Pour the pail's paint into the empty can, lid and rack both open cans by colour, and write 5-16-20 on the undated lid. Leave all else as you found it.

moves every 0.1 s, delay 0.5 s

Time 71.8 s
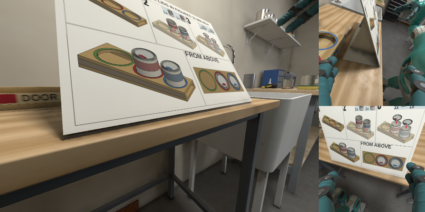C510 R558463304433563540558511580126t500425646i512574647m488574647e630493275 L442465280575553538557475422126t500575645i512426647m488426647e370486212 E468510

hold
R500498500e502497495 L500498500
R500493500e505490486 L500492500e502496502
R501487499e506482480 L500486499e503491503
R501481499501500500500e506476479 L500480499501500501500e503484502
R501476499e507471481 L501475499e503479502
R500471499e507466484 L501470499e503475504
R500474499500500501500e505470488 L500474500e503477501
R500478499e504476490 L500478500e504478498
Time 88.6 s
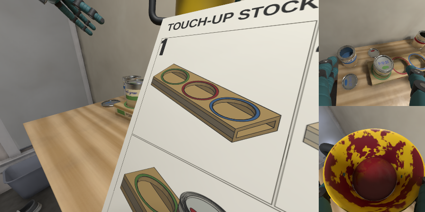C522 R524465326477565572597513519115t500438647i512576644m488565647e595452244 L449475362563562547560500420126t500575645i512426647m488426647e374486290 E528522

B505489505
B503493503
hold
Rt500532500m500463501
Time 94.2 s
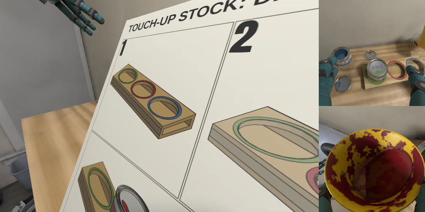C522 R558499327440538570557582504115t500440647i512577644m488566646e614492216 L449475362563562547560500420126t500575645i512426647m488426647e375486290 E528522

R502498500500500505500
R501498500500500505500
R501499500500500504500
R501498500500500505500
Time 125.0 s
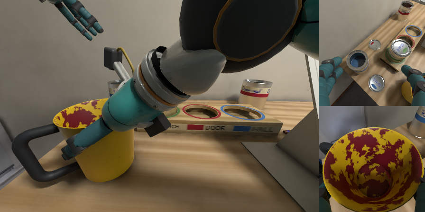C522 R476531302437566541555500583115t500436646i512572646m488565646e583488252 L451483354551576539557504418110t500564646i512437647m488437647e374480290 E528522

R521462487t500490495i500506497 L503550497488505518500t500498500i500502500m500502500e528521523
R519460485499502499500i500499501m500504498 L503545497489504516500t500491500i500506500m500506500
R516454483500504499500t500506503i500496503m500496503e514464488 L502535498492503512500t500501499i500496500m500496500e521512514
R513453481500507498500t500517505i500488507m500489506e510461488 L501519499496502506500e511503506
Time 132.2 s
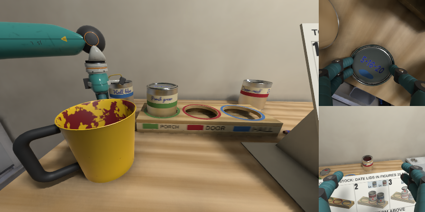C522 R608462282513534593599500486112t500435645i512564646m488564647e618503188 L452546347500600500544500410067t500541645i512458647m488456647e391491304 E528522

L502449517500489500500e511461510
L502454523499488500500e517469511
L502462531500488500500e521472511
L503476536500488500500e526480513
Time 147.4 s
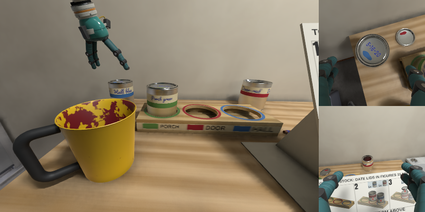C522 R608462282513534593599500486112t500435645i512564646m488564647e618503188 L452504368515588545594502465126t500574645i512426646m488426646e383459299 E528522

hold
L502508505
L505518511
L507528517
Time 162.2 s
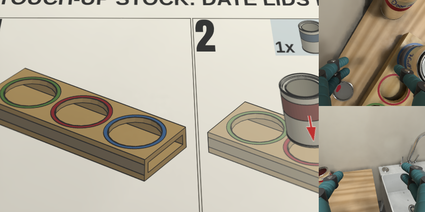C522 R608462282513534593599500486112t500435645i512564646m488564647e618503188 L456514353516598508547500412087t500553646i512448647m488449647e388463304 E528522

L456521506498499505500
L466518505499499504500
L481511503499500503500
hold
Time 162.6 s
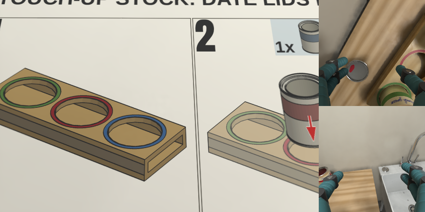C522 R608462282513534593599500486112t500435645i512564646m488564647e618503188 L430522357506600503548499412092t500555645i512446646m488446647e380461297 E528522

hold
hold
hold
L500511501
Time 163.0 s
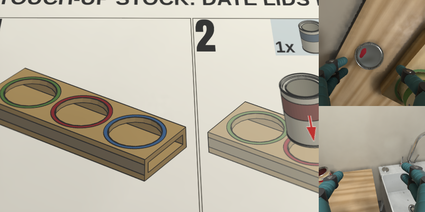C522 R608462282513534593599500486112t500435645i512564646m488564647e618503188 L415530359500600500548500412093t500556645i512446646m488446647e378461294 E528522

L500522501
L499529500
L499532501e502509503
L499529501
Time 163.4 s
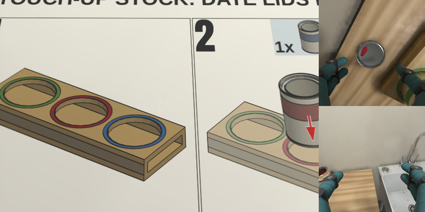C522 R608462282513534593599500486112t500435645i512564646m488564647e618503188 L415530359500600500548500412093t500556645i512446646m488446647e378461294 E528522

L500523501
L500518500
L500512500
L500506500
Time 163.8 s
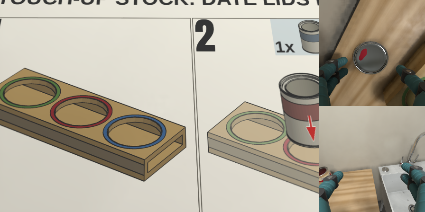C522 R608462282513534593599500486112t500435645i512564646m488564647e618503188 L415540359500600500548500412093t500556645i512446646m488446647e379464295 E528522

L500504499
hold
hold
L500501499t500494500i500505500m500505500
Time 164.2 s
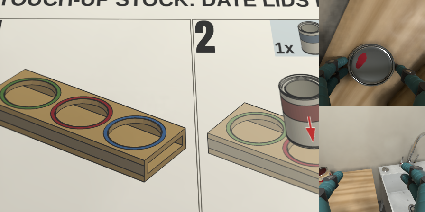C522 R608462282513534593599500486112t500435645i512564646m488564647e617503188 L414549359500600500548500412093t500556645i512446646m488446647e380468297 E528522

L500498500t500489500i500510500m500510500
L500498500t500494501i500504501m500505501
L500498500t500484500i500511501m500511501
Lt500473498i500518500m500519500
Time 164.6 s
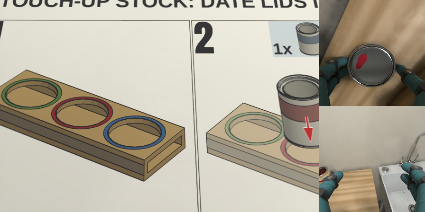C522 R608462282513534593599500486112t500435645i512564646m488564647e617503188 L414550359499600501548501412093t500556645i512446646m488446646e380469297 E528522

Lt500471497i500522499m500523499
Lt500478497i500518499m500519499
Lt500481496i500516498m500516498
L500503499t500480496i500516498m500517498
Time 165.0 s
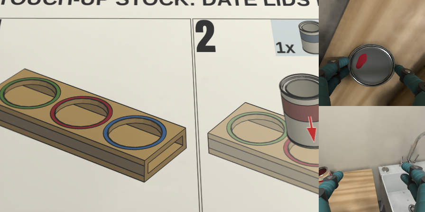C522 R608462282513534593599500486112t500435645i512564646m488564647e618503188 L414549359500600500548500412085t500551646i512449647m488449647e380468297 E528522

Lt500479496i500517498m500517498
Lm500518498
Lt500478495i500518498
hold
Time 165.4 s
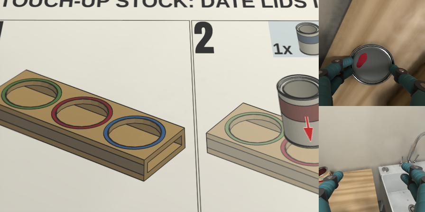C522 R608462282513534593599500486112t500435645i512564646m488564647e617503188 L414548359500600501548501412068t500541646i512456647m488456647e380468297 E528522

L500502499
hold
L500501499
hold
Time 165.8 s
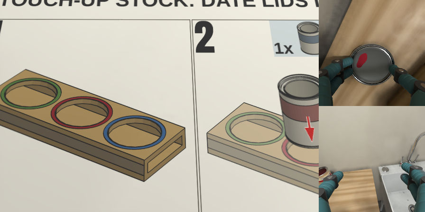C522 R608462282513534593599500486112t500435645i512564646m488564647e617503188 L414548359500600501548501412068t500541646i512456647m488456647e379468297 E528522

hold
L500497499
L501492499
L506482500
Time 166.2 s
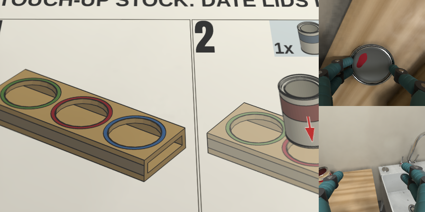C522 R608462282513534593599500486112t500435645i512564646m488564647e617503188 L414548359500600501548501412068t500541645i512456647m488456647e379468297 E528522

L511474500
L519466500
L528462499
L536460498
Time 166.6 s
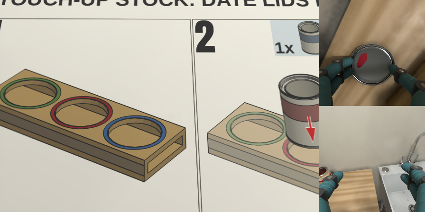C522 R608462282513534593599500486112t500435645i512564646m488564647e618503188 L414547359500600500548500412068t500542645i512457647m488456647e379468297 E528522

L541461498
L545464498
L547468498
L550473498
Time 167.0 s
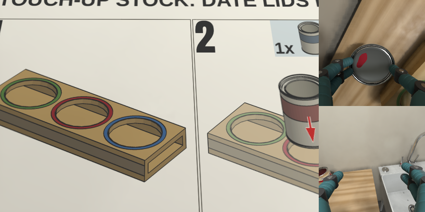C522 R608462282513534593599500486112t500435645i512564646m488564647e618503188 L423532359500600500548500412068t500542645i512457647m488456647e381464298 E528522

L552478499
L554482498
L556486498
L556491498
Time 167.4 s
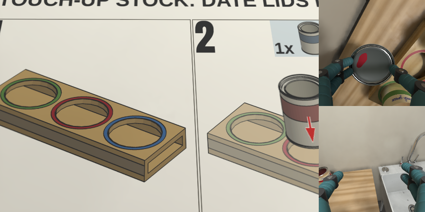C522 R608462282513534593599500486112t500435645i512564646m488564647e618503188 L440518358500600500548500412068t500542645i512457647m488456647e387464303 E528522

L557495497e545494515
L557498498e546490512
L557501498e548496509
L556506498
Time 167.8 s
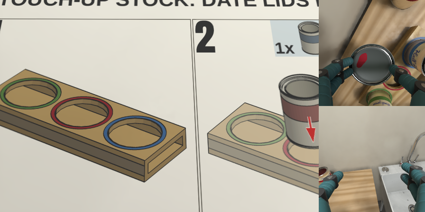C522 R608462282513534593599500486112t500435645i512564646m488564647e618503188 L463508357500600500548500412068t500542645i512457647m488456647e402466313 E528522

L553509498
L545511498
L535509499
L519506499
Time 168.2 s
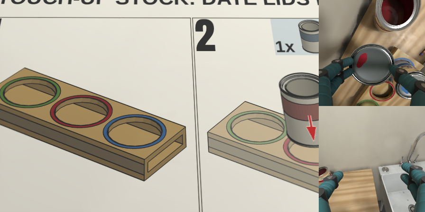C522 R608462282513534593599500486112t500435645i512564646m488564647e618503188 L492506356500600500548500412068t500541645i512457647m488456647e428464321 E528522

hold
hold
hold
L504504503t500480496i500516498m500517498
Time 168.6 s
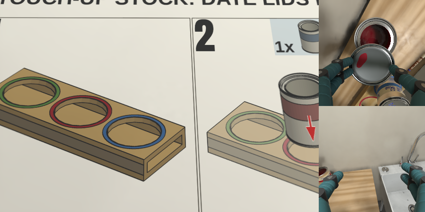C522 R608462282513534593599500486112t500435645i512564646m488564647e618503188 L510510355499600500548500412068t500541645i512457647m488456647e444465321 E528522

L509507506t500486498i500511499m500512499
L512510508t500490499i500508499m500508499
L512511508t500494500i500505500m500506500
L509512506t500496500i500504500m500504500
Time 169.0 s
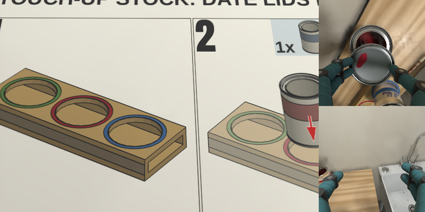C522 R608462282513534593599500486112t500435645i512564646m488564647e618503188 L513511355500600500548500412068t500541645i512457647m488456647e449465321 E528522

L506510504t500497500i500502500m500503500
L503508502t500498500i500501500m500502500
L501506501t500499500
Lm500501500
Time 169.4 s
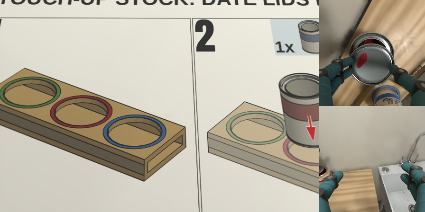C522 R608462282513534593599500486112t500435645i512564646m488564647e618503188 L517515358500600500548500412068t500542645i512456647m488456647e453466320 E528522

L500503500t500499500i500500499
Lt500499500
Lt500500499
L499502500499500500500t500501500i500500501
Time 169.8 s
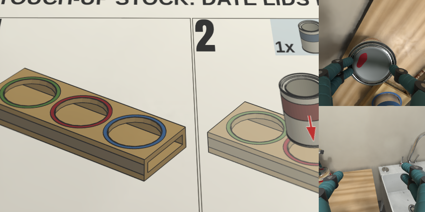C522 R608462282513534593599500486112t500435645i512564646m488564647e618503188 L520518359500600500548500412069t500542646i512456647m488456647e457468319 E528522

L499501500t500502500i500499500m500499500
L500499500t500504500i500497500m500498500
L500498500t500505500i500496500m500496500
L500497500t500505500
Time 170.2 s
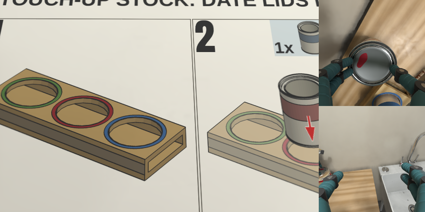C522 R608462282513534593599500486112t500435645i512564646m488564647e618503188 L520519360500600501548501412069t500543645i512456646m488456646e457468319 E528522

L499493500t500503500
L499491499t500499500i500501500m500501500
L500492500t500494500i500504500m500504500
L500496500t500497500i500503500m500503500
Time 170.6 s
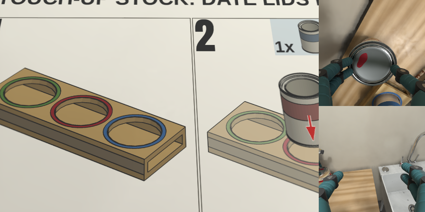C522 R608462282513534593599500486112t500435645i512564646m488564647e618503188 L520518360500600500548500412073t500545645i512455646m488455646e457468319 E528522

L501498500t500494500i500504500m500504500
Lt500501500i500501500m500501500
L500500500
Lt500496500i500504500m500504500
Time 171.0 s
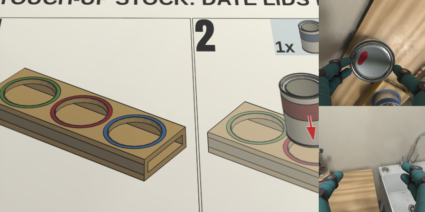C522 R608461282513534593599500486112t500435645i512564646m488564647e618503188 L520515359500600500548500412077t500548645i512453646m488453646e457467319 E528522

Lt500495500i500505500m500505500
Lt500495500i500505500m500505500
Lt500495500i500505500m500505500
Lt500495500i500505500m500505500
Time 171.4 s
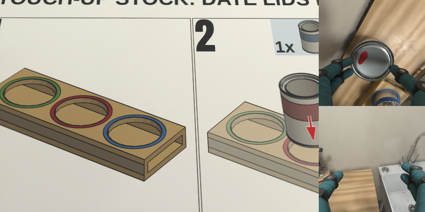C522 R608462282513534593599500486112t500435645i512564646m488564647e618503188 L520515359500600500548500412071t500544645i512457646m488457646e458466319 E528522

Lt500495500i500505500m500505500
Lt500495500i500505500m500505500
Lt500495500i500505500m500505500
Lt500495500i500505500m500505500
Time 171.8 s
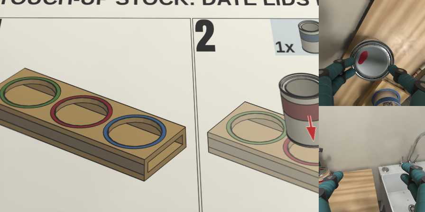C522 R608462282513534593599500486112t500435645i512564646m488564647e618503188 L520515359500600500548500412061t500540645i512461646m488461646e458466319 E528522

Lt500495500i500505500m500505500
Lt500495500i500505500m500505500
Lt500495500i500505500m500505500
Lt500495500i500505500m500505500
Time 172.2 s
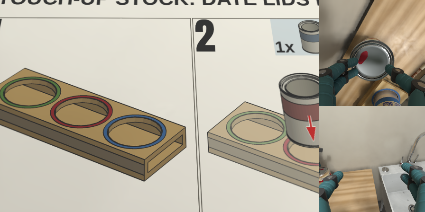C522 R608462282513534593599500486112t500435645i512564646m488564647e618503188 L520515359500600500548500412048t500533645i512467647m488467647e458466319 E528522

Lt500495500i500505500m500505500
Lt500495500i500505500m500505500
Lt500495500i500505500m500505500
Lt500495500i500505500m500505500
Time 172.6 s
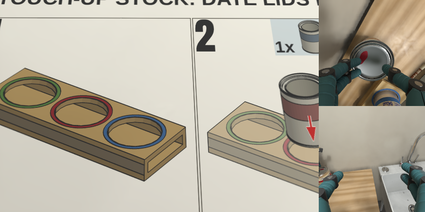C522 R608462282513534593599500486112t500435645i512564646m488564647e618503188 L520515359500600500548500412038t500527645i512473647m488473647e458466319 E528522

Lt500495500i500505500m500505500
Lt500495500i500505500m500505500
Lt500495500i500505500m500505500
Lt500495500i500505500m500505500
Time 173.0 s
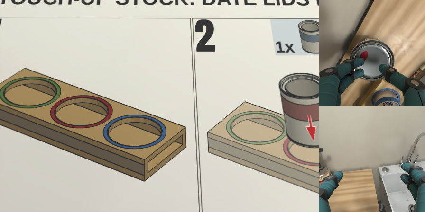C522 R608462282513534593599500486112t500435645i512564646m488564647e618503188 L520515359500600500548500412024t500521645i512479647m488479647e458466319 E528522

Lt500495500i500505500m500505500
Lt500495500i500505500m500505500
Lt500495500i500505500m500505500
Lt500495500i500505500m500505500
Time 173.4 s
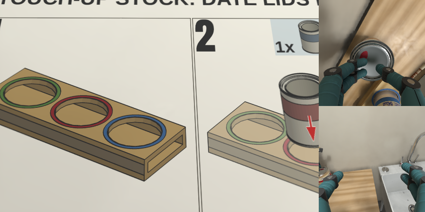C522 R608462282513534593599500486112t500435645i512564646m488564647e618503188 L520515359500600500548500412013t500514645i512485647m488485647e458466319 E528522

Li500505500m500505500
L500501500t500497499i500503499m500503499
L500504500t500489494i500509496m500509496
L500508500t500480489i500515492m500515492
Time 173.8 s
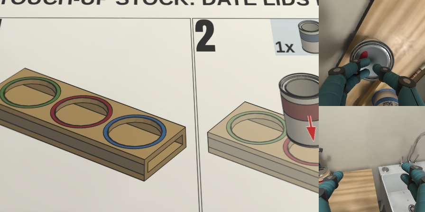C522 R608462282513534593599500486112t500435645i512564646m488564647e618503188 L520515359500600500548500412002t500509645i512490647m488490647e458466319 E528522

L500512500t500476485i500519490m500519490
L500513500
L500512500t500480487i500517491m500517491
L500511500
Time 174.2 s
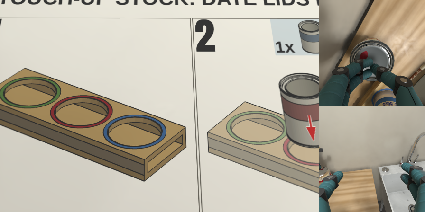C522 R608462282513534593599500486112t500435645i512564646m488564647e618503188 L520515359500600500548500412000t500504645i512495646m488495646e458467319 E528522

L500512500
L500514500
hold
hold
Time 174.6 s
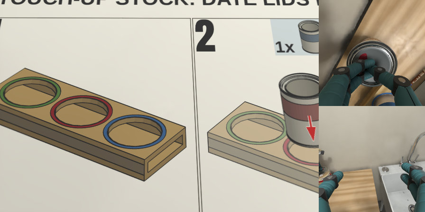C522 R608462282513534593599500486112t500435645i512564646m488564647e618503188 L520520359500600500548500412000t500500643i512498645m488498645e457469319 E528522

hold
L500514500
L500513500
L500505500
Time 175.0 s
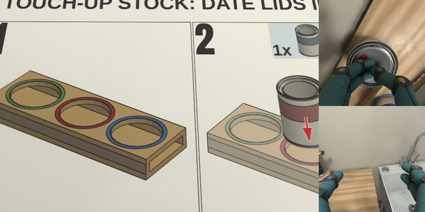C522 R608462282513534593599500486112t500435645i512564646m488564647e618503189 L520520360500600501548500412000t500500643i512498645m488498644e457469320 E528522

L500497500
L500491500
L500487499t500482488i500515492m500515492
L500488499t500496496i500502498m500502498
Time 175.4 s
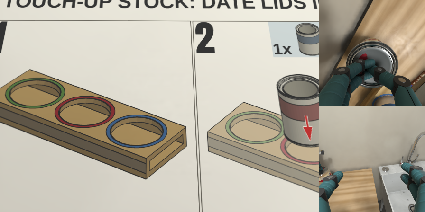C522 R608462282513534593599500486112t500435645i512564646m488564647e618503189 L520520360500600501548500412000t500500643i512498645m488498644e457469320 E528522

L500493500t500520503i500479503m500475503
Lt500541504i500456502m500459503
L500500500t500546503m500463502
Lt500532500i500471499m500473499
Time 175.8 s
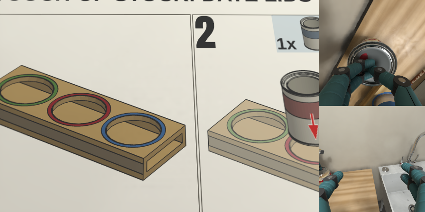C522 R608461282513534593599500486112t500435645i512564646m488564647e618503188 L520517359500600500548500412000t500500643i512498645m488498645e457468319 E528522

hold
L500502500t500506499
L500503500
L500506500
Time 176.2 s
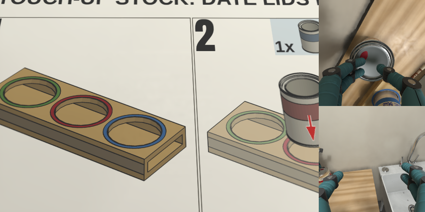C522 R608461282513534593599500486112t500435645i512564646m488564647e618503188 L520515359500600500548500412053t500535647i512464648m488465648e457466319 E528522

L500508500
L500510500
L500509500
L500506500
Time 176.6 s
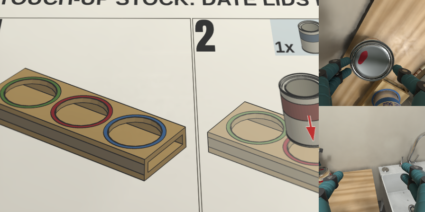C522 R608461282513534593599500486112t500435645i512564646m488564647e618503188 L520515359500600500548500412081t500549646i512451647m488452647e457466319 E528522

hold
Lt500494500i500504500m500504500
Li500505500m500505500
Li500499500m500509500
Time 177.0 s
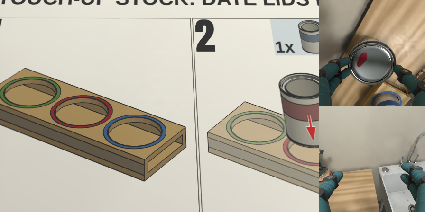C522 R608461282513534593599500486112t500435645i512564646m488564647e618503188 L520518359500600500548500412082t500550646i512451647m488452647e457468319 E528522

Li500499500m500505500
L500501500m500505500
Lm500505500
L500501500t500497500
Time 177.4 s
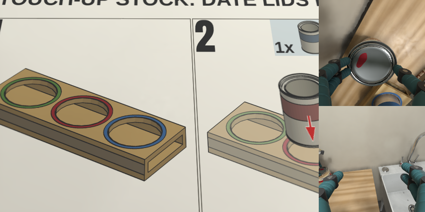C522 R608462282513534593599500486112t500435645i512564646m488564647e618503188 L520519359500600500548500412078t500548645i512452647m488452647e457468319 E528522

L500500500t500497500m500505500
Lt500496500m500505500
L500500500t500495500m500505500
Lm500505500
